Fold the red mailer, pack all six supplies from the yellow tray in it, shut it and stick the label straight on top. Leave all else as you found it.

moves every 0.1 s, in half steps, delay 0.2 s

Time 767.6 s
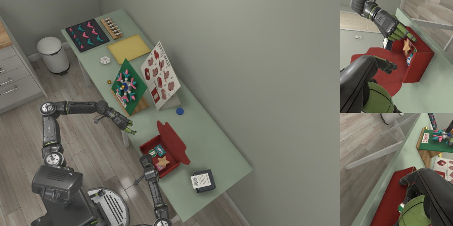C562 R501884360530593522441500581072t515487623i515605624m506543574r490540566l479539559e521819260 L469856412557577529447507585096t515512623i524394624m506394625r490460566l479461560e357823414

R502496503
hold
hold
Rt499501500
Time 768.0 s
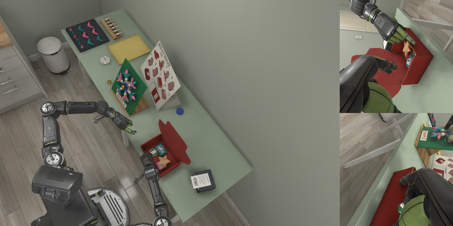C562 R502883362531593522443500582072t515487623i515605624m506543574r490540566l479539559e521819262 L469856412557577529447507585096t515512623i524394624m506394625r490460566l479461560e357823414

hold
Li498500500m500507500
Li496500500m498533494
Li493500500m499555473
Li493500500m500550457
Lm502526461
Lm501508479
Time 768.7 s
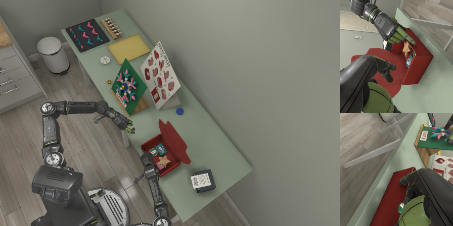C562 R502883362531593522443500582072t515488623i515605624m506543574r490540566l479539559e521819262 L469856412557577529447507585085t515512623i519394624m504430617r490460566l479461560e357823414

hold
Lm500500495
Rt499501500 Lm500500496
Rt499502500
